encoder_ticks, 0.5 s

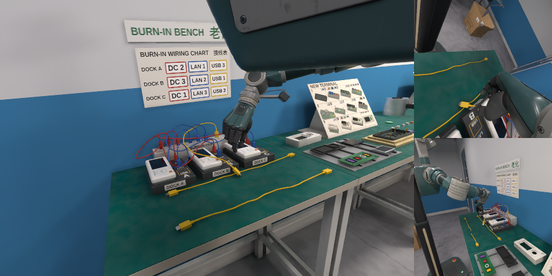R joints -1 75 -22 114 99 -60 -87, 363 -262 116, 20 -2 -98, -18 98 -6, 13, tips 15 27 124, 15 67 125, 7 44 74, -10 40 66, -21 39 60. Torso joints 774. Base. Camera -6 211 345, 70 -64 -31, -69 -72 -7
2042,2896,1803,3346,3177,1369,1058,13,15,27,124,15,67,125,7,44,74,-10,40,66,-21,39,60,774,0,0,2048

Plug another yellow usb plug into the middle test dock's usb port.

2125,2795,1724,3272,3071,1265,997,13,15,27,124,15,67,125,6,44,74,-10,40,66,-21,39,59,774,0,0,2048
